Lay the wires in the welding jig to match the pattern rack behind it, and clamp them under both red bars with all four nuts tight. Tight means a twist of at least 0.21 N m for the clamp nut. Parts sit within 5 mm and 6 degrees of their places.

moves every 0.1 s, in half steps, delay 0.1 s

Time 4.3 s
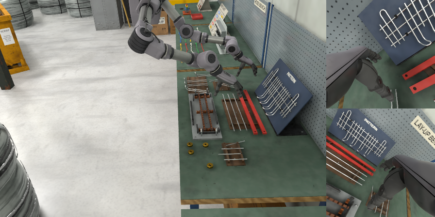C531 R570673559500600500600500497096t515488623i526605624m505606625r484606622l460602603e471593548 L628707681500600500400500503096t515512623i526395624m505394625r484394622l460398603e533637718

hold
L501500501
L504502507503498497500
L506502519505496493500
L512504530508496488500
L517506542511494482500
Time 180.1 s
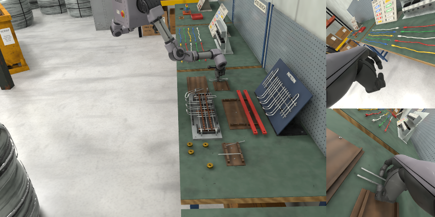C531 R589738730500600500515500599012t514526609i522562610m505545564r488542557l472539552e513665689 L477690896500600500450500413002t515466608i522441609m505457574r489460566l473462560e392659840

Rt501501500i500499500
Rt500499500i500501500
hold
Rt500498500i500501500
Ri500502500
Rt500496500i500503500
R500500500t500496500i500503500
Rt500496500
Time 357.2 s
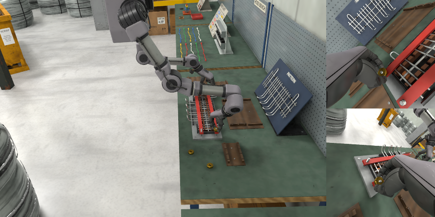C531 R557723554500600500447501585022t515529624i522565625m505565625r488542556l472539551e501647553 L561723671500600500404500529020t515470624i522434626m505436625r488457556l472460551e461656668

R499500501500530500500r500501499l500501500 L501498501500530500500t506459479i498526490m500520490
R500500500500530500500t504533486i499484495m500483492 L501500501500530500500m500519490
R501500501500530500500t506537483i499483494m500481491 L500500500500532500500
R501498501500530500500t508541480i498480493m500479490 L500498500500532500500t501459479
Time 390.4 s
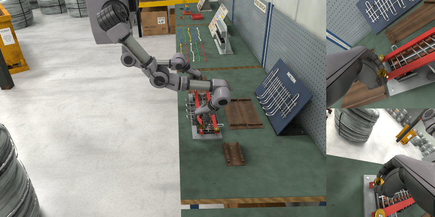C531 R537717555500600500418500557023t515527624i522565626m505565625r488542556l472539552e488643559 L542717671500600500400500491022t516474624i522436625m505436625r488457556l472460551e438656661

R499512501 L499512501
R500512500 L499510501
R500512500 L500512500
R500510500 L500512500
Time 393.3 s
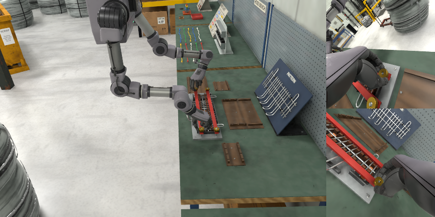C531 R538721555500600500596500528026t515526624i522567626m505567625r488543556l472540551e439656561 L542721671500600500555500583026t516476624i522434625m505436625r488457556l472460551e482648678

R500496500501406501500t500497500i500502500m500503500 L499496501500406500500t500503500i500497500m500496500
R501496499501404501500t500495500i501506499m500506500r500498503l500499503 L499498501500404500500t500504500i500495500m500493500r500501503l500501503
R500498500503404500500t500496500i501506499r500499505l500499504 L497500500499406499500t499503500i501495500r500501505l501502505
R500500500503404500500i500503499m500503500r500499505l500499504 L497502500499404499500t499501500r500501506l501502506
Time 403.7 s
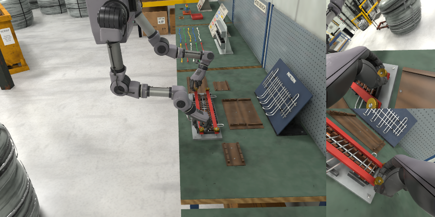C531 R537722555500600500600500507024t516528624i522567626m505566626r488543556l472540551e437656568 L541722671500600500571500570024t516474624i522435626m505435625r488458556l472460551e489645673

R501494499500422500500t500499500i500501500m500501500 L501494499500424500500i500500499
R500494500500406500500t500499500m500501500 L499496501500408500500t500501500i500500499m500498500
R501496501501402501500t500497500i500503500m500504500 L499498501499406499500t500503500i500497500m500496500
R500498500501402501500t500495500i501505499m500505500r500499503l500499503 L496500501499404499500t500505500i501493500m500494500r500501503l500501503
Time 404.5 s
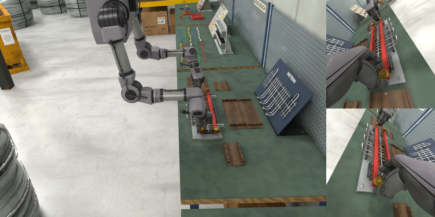C531 R537721555501600499526501596036t515522624i523573625m505572626r489540562l473539555e460654547 L542720671500600501457499590037t515479624i523427625m505428625r489460562l473462556e454655684

R501498501501402501500r500500503l500499504 L497502500499404499500
R501498501501404501500 L497502500501406499500
R501500504501402501500t500503500i500499500m500497500 L497504500501404499500t500497500i500502500m500502500r500500501l500500501
R501502504500402503500t500505500i500495500m500494500 L500504500501404499500t500495500i500505500m500505500
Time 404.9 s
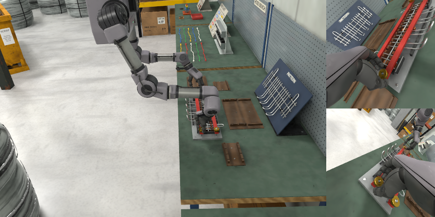C531 R538721554501600499458501591036t515521624i523573625m505572626r489540566l473538560e480647553 L541721671499600500409500542037t515479624i523427625m505428625r489460566l473463559e441656672

R500502503500410503500t500505500 L499506499501414499500t500495500
R500500503501442501500t500505500i500495500m500494500 L499506499501444499500t500495500i500505500m500505500
Rt500504500i500495500m500500499 L499504499501480499500t500495500i500505500m500505500
R500500503500516503500t500504500i500499500 L497504500503516500500t500501500i500505500m500505500
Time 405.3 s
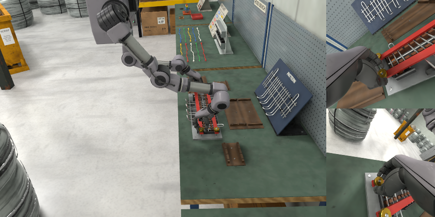C531 R538722555501600500419501559026t515527625i522568625m505567626r489540566l473538560e489642559 L542721671500600499400500493026t515474625i522433625m505433625r489460566l473463559e439656662

R500500500500544503500t500504499i500499500m500496499 L497504500503546500500t500499500i500501500m500501500
R500502500500572500500t501509498i500497499m500493499r500501498l500500498 L499502501501574501500t500493498i500502499m500502499r500500499l500500499
R497502500501592499500t501510497i500494498m500491498r500500497 L499502501499592501500t501486497i500504499m500504498r500500497l500500498
R497500500501604499500t502511497i499493498l500500497 L500500500499604501500t501484496i499507498m500507497l500500497
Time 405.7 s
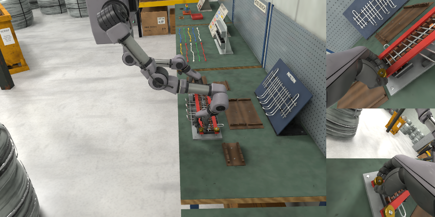C531 R538722555500600499447501585024t514528624i522568625m505566626r489540565l473538559e479647552 L541722671500600501405500531024t515473624i522434625m505434625r489460566l473463559e442656673

R499500499501604499500t502512496r500500497 L500498500499606501500t501486496r500500497
R499500499501602499500t502513496m500493497r500500497l500500498 L500500500497604500500i499508497m500507497r500500497l500500498
R499500499501604499500l500500498 L500500500497604500500i499508498l500500498
R499500501501606499500t502512497i499493498r500500497l500500498 L501498499499606501500t500486496m500507498r500500497l500500498
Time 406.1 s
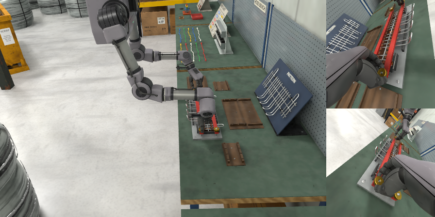C531 R538722555499600499521501598023t515529624i522567625m505565625r489540561l473538556e458654548 L541722671501600501453500588022t516472624i522435625m505435625r489460562l473463556e458654685

R500500500501602499500l500500498 L501498499500602503500r500500497l500500498
R500500500500604497500 L501498499499604501500
R500500500500604497500r500501498l500501498 L501498499499606501500r500499497l500499498
R500500500499604499500 L501498499500606503500
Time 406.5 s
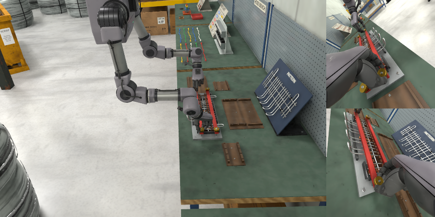C531 R537722555499600500582501557023t515529624i522567625m505565625r489540559l473538554e441656557 L541722671501600500526500597022t515472624i522435625m505435625r489460558l473463554e478650680

R500498500499594499500t501509498i500496499m500495499l500500499 L503498497501596501500t501490498i500505499m500505499l500500499
R500498500497554497500t500503500i500499500m500499500r500499501l500499501 L503496497501556501500t500497500i500501500m500501500r500501501l500501501
R500496500499506499500t500499500i500501500m500501500 L500496497501506501500t500501500i500499500m500499500r500501502
R500494500499458499500 L500494497501458501500
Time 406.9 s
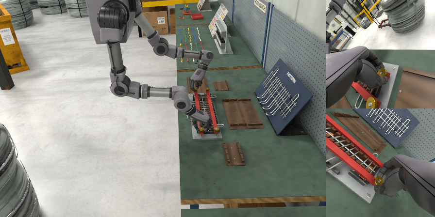C531 R537722555500600501600500508024t515528624i522567625m505566626r488541558l473538553e437656567 L542722671500600500571500570024t516473625i522434626m505435626r488459557l473463553e489645673

R501494499499424499500i500501500m500501500 L500494500501424501500t499500499m500499499
R500496500500408500500t500499500i500501500m500501500 L499496501500408500500t500500499i500499500m500498500
R500496500501404501500t500497500i500503500m500503500 L499498501500406500500t500503500i500497500m500496500
R500496500501404501500t500495500i500504500m500504500 L497498500497406500500t500505500i501494500m500494500r500500502l500500502
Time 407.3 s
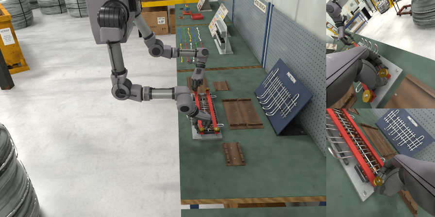C531 R537721555500600499581500558027t515526624i522569625m505567626r489540558l473537554e444656553 L542721671500600501525499597027t515475624i522432626m505433625r489460559l473463554e473651682

R501498499501404501500t500497500i500503500 L499500499499404499500i500496500r500500505l500500504
R500500500501406501500t500498500i500501500m500503500r500500503l500500502 L499500501499404499500t500502500r500500506l500500504
R501500499501404501500t500499500r500500505l500500504 L497502500499404499500l500500503
R501498499501404501500r500500505l500500504 L500500500499406499500r500500503l500500502
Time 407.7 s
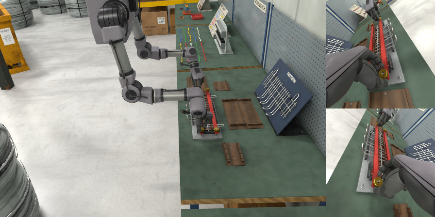C531 R537721555500600499525501597035t515522624i523572625m505571626r489540560l473537555e461653547 L541721671499600500457499590036t515479624i523428626m505428625r489460564l473463558e454655685

R500498500501404501500r500500504l500500503 L500500500500404497500
R500500500501406501500r500500503l500500502 L500502500501406499500
R500502503500404503500t500502500i500499500m500497500 L497504500501406499500t500498500i500503500m500502500
R503502503499404501500t500505500i500496500m500494500 L499504499501404499500t500496500i499506500m500505500
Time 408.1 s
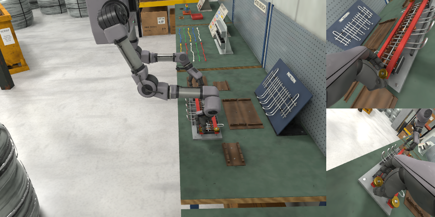C531 R537721554501600500457500591036t515522624i523572625m505572626r489540565l473537559e480647553 L541721671499600499409499542036t515479624i523428626m505428625r489460566l473463559e441656672

R500504503499412501500r500500501 L499506499501414499500t500496500
R499502501499444501500t500504500i500496500m500494500 L500506497501446499500t500496500i499506500m500505500
R500502503499480501500t500504500i500496500m500499499 L500504500503480500500t500497500i500501499m500505500
R499502501499516501500t500504500i500498500 L500502500503516500500t500497500m500505500
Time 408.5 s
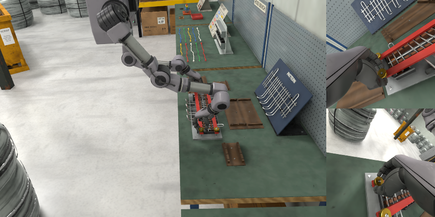C531 R538722555500600500419500558026t515526624i522568625m505567626r489540566l473537559e490641559 L541722671500600499400500493026t515475624i522434626m505433625r489460566l473463559e439656662

R500500500500544500500t500502500i500499500m500497499 L499502501501546499500t500498499i500504499m500501499
R499502499500572500500t501507498i500497499m500493499r500500498l500501499 L499502501500572500500t501493498i499507499m500502498r500500498l500499499
R499502499500594500500t502512496i500494498m500491497r500500497l500500497 L499502501500592500500t501488497i499509499m500504498r500500497l500500497
R499502499500604500500t502513496i499493498m500492497 L500500500500604500500t501488497i499509498m500506498
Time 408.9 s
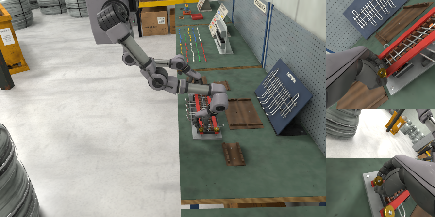C531 R538722555500600499448501585024t515528624i522567625m505566626r489540565l473538558e479647552 L541722671500600500405500531024t516473624i522435625m505435625r489460565l473462559e442656673

R497500500501604499500r500500497l500500498 L500500500499604501500t500488497r500500497l500500498
R499500499501604499500m500493498r500500497l500500498 L500500500499604501500r500500497l500500498
R499500499501604499500l500500498 L500498500499606501500t500488497l500500498
R499500499501602499500r500500497l500500498 L500500500499604501500r500500497l500500498
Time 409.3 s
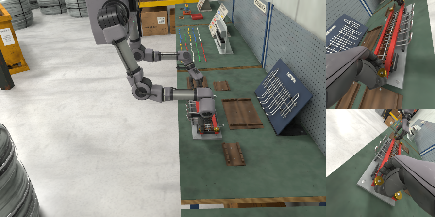C531 R538722555499600499522501598023t515529624i522567625m505565625r489540561l473538555e458654548 L541722671501600501454499589022t515473624i522435625m505436625r489460561l473462555e458654685

R499500499501602499500 L501500501499602501500
R499500499500604497500r500501497l500501498 L501500501500602503500r500499497l500499498
R500500500499606499500 L501500499500604503500
R500500500499606499500 L501498499501606501500
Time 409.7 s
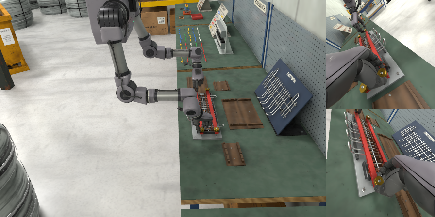C531 R537722555499600500582500557023t515529624i522567625m505565625r488540558l473538553e441656557 L541722671501600500526500597022t515473624i522435626m505436625r488459558l473462553e479649680

R500500500499596499500r500501498l500501498 L501498499501598501500i499509498m500504499r500499499l500499499
R500498500499556499500 L501498499500558503500
hold
Rr500502499l500501499 Lr500499499l500499499
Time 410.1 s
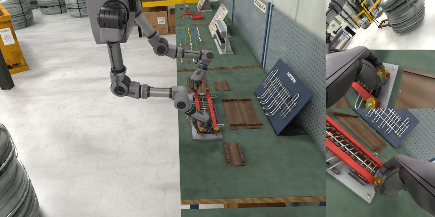C531 R537722555500600501600500506023t515528624i522567625m505565625r488542556l472539551e437656568 L541722671500600499573501569022t515473624i522435626m505435625r488458557l473461552e490645673

R500500500499500499500t501508498i500496499m500496498
Rl500501500
Rm500496499
hold
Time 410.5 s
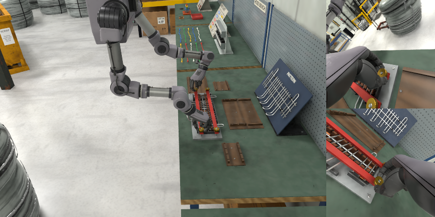C531 R537722555500600500600500506023t515528624i522567625m505565626r488543555l472540551e437656568 L541722671500600500573500569022t515473624i522435626m505436625r488457556l472460551e490645673

hold
L502500496
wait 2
R501498499500498500500t501506499i500497500m500497499 L501498499500498500500t500491498i500506498m500503499
R501496499500488500500t500502500i500499500m500499500 L501498499500490500500t500497500i500502500m500501500
R501496499500458500500t500499500i500501500m500501500 L501496499501458499500t500501500i500499500m500499500
R501494499500426500500 L501492499501424499500
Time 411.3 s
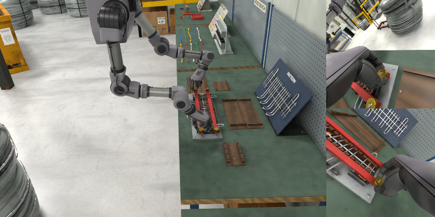C531 R537722555500600500599500513024t515527624i522568625m505566626r488543555l472540551e437656565 L542722671499600500568500573024t515474624i522434626m505435625r488457556l472460551e487646674

R500492497500408500500t500499500i500501500m500501500 L500494500499408499500t500501500m500499500
R500494500500404500500i500501500m500501500 L499496501499406499500i500499500m500498500
R500498500501406501500t500497500i500503500m500503500 L497500500497408500500t500503500i500497500m500496500
R501500499501406501500t500496500i500504500m500504500 L499500501497406500500t500505500i501493499m500494500r500501503l500501503
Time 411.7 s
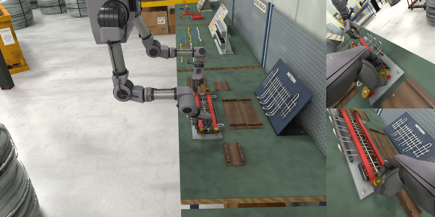C531 R537721555500600499571500571028t515526624i522569625m505567626r488543555l472540551e447656551 L542721671500600501509499600027t515476624i522433626m505434625r488457556l472460551e469652684

R501498499501406501500i500502500m500504500 L499502501499404499500t500505500i501494499r500502506l501502505
R501498499501406501500m500504500r500498504l500499504 L496502501500404500500t500503500i500497499m500497500r500502508l501502506
R501500499501404501500t500499500m500502499r500497506l501497505 L497502500500404500500t500499500l500501505
R501500499500404503500t500499500r500499506l501498506 L500500500500404497500r500501504
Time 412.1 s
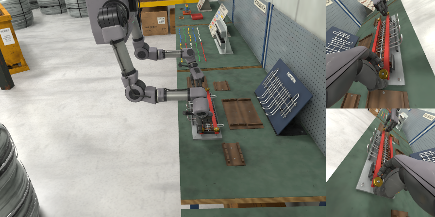C531 R538721555501600500509500600035t515523624i523572625m505572626r488542557l472540553e466652548 L541721671499600500443499582038t515480624i523427625m505428625r489459563l473462557e451655683

R500500500500406503500r500499506l500499504 L499502501500406497500l500500502
R499500501500406503500t500502500i500498500m500498500r500499505l500500504 L497504500501406499500t500498500m500501500r500500502
R500502500499406501500t500505500i500495500m500496500r500499504 L499504499501408499500t500495500i500504500m500505500r500500501
R501504501499412501500m500496500 L499506499501412499500
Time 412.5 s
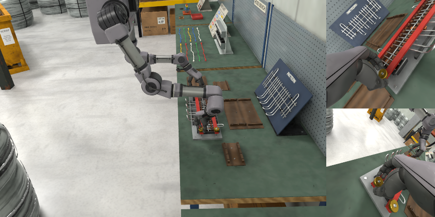C531 R538721555501600501443500582034t515523624i523571625m505572625r489540565l473538559e484645555 L542721671499600499403500526035t515478624i523427625m505429625r489460566l473462559e440656668

R500504503499442501500t500504500i500495500m500495500 L500506500503442500500t500496500m500505500
Rt500504500i500500499m500496500 Lt500496500i500504500m500505500
R500502500499514501500t500499500i500501500m500496500 L499502501503514500500t500499500m500499500
R500502500499542501500t500501500i500498500m500499500 L497502500501542499500t500501500i500504500m500499500
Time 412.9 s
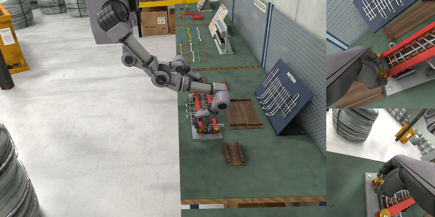C531 R538722555500600501420500560026t515527624i522568625m505567625r489540566l473538560e489642558 L542722671500600499400500494026t515474624i522433625m505434625r489460566l473462559e439656663

R499502499499570501500t500506499i500494500m500498499r500500499l500500499 L499504501501570499500i500504500
R499500499500592500500t501512497i499492498m500495498r500500497l500500497 L500502503500592500500t500496499i500501500m500503499
R499500499500602500500t501514496i499492498m500493497 L501500501499604501500t501490498i500502499m500505499r500500498l500500499
R500500500501606499500r500500497 L500498500499606501500t501485497i500505499m500507498r500500497l500500497
